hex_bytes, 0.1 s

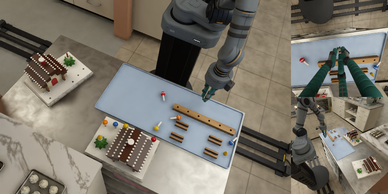R 364 941 591, 0 100 0, 98 0 18, 16. Base. Camera 1008, 7 85 52, 100 -8 0

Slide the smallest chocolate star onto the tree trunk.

85674E794800800800E64800800800
